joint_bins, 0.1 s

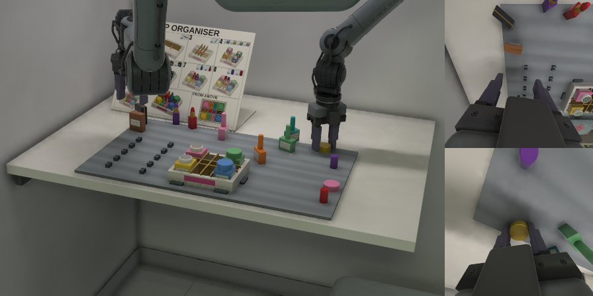R joints 67 36 -125 91 -41 -20 -50, 356 -237 23, 0 -1 -100, -22 98 -1, 40. L joints 8 1 4 91 3 -99 -45, 477 284 133, 0 0 -100, -61 -79 0, 66. Torso joints 585. Base. Camera -1319 312 767, 90 -14 -40, -14 -99 3

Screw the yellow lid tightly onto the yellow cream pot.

129 129 128 130 127 128 129 87 128 128 128 128 128 128 128 180 128 128 128 128
